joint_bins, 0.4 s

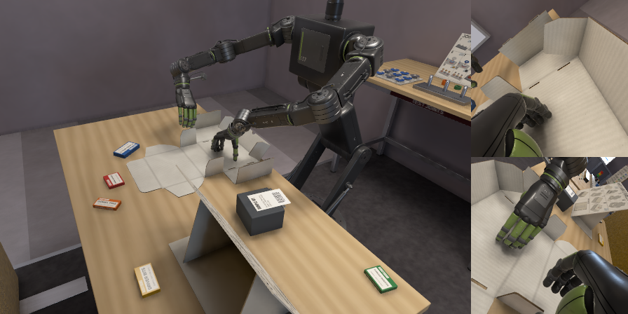R joints 64 33 -64 64 97 -67 -70, 581 -161 113, 15 0 -99, 5 100 1, 34, tips 15 22 124, 21 71 125, 4 71 125, -12 71 122, -28 74 109. L joints 70 23 -102 78 97 -34 -34, 474 -11 16, 1 -1 -100, -16 99 -1, 80, tips 15 3 124, 21 -94 126, 4 -92 124, -12 -95 122, -28 -95 107. Torso joints 472. Base. Camera 1045 998 729, -44 -72 -53, -87 50 3

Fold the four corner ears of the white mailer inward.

122 120 129 112 127 133 115 66 128 132 128 128 125 128 128 125 128 128 123 128 128 124 128 128 128 128 128 128 128 128 209 128 128 128 128 128 128 128 128 128 128 128 128 128 128 128 128 128 128 128
